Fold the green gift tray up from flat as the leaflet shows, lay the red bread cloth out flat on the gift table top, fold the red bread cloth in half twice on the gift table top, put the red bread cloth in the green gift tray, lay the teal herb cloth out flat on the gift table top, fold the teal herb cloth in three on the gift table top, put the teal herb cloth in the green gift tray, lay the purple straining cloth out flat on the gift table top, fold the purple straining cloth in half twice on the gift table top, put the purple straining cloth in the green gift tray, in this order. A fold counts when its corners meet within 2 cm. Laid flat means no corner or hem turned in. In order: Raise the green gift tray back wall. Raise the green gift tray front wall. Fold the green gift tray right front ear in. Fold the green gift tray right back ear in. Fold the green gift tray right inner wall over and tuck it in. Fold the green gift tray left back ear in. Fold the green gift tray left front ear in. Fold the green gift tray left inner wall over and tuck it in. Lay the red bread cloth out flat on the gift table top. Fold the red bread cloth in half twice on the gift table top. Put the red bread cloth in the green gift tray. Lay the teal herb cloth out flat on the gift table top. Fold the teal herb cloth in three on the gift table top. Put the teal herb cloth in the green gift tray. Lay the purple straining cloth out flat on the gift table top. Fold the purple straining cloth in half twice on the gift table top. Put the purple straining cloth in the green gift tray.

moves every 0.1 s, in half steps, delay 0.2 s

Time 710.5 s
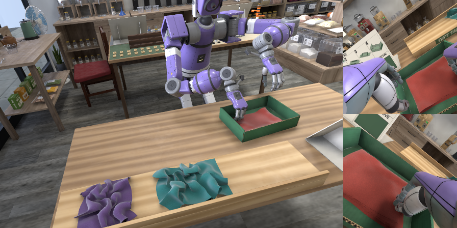C535 R573655461500600500532500405000t514544623i522551626m504549624r487551622e497633507 L612626481502600493468507595039t514480624i521426625m504426625r487425622e659577560

R485434511497500499500t502504498i499497498m500501500r500502500
R480426514495500499500t501495501i500505500m500507501r500506500
R478424515495500499500t501489501i500509500m500510501r500506500e493476479
R479424516495500499500t501492501i500506500m500508501r500506500e494474478
R477424516495500499500t500489501i500509500m500509500r500509500
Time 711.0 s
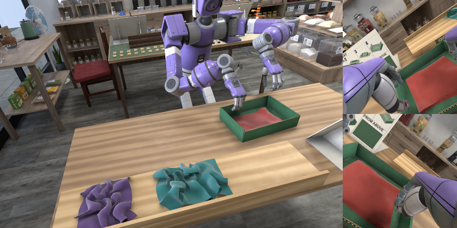C535 R570639464501600497532497405000t514542623i521554625m504553625r487555622e497629504 L612626481502600493468507595039t514480624i521426625m504426625r487425622e659577560

R484446512t500488500i500512500m500512500r501509499
R492476507498500501500t500485500i500515500m500514500r500514500
Rr500511500
R500500500r500508500
Rm500502500
